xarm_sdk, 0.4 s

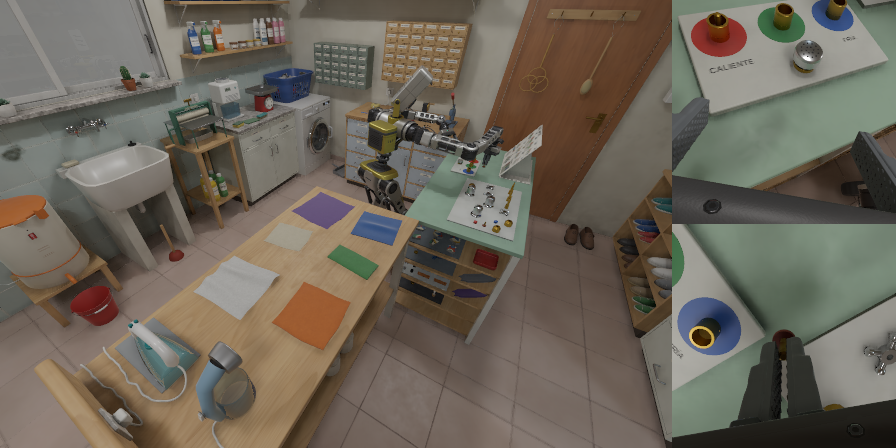R 427 -478 965, 0 -1 -100, 9 -100 1, 7. L 519 -142 952, -11 -77 -63, -99 14 0, 110. Base. Camera -1332 -1322 1797, 44 64 -63, 83 -56 1
right.set_servo_cartesian([426.7, -477.9, 964.5, 179.5, 0.1, 5.2])
right.set_gripper_position(51)
left.set_servo_cartesian([519.2, -141.9, 951.8, -180.0, -51.0, -98.3])
left.set_gripper_position(850)
base.move(0.0, 0.0, 0.0)

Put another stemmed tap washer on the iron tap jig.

right.set_servo_cartesian([473.5, -404.7, 965.1, 179.8, -0.2, 0.5])
right.set_gripper_position(33)
left.set_servo_cartesian([519.2, -141.8, 951.7, -179.9, -51.0, -98.4])
